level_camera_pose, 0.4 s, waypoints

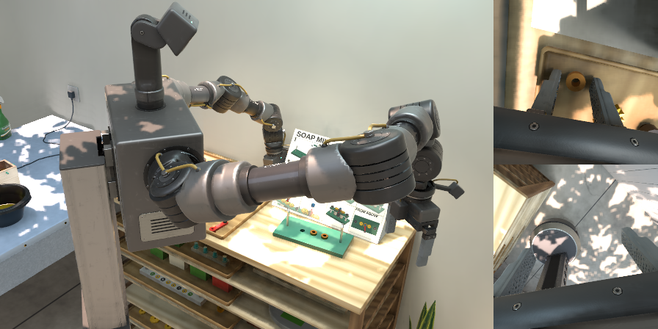R 354 656 869, 0 100 0, 30 0 -95, 110. L 141 1002 1722, 14 99 -10, -56 0 -83, 38. Base. Camera 1029, 1 47 88, 100 -2 0
R589664467500600500530500405110 L535751680514599490444500417038 B500500500

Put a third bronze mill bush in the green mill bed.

L535751681515598490444500417013
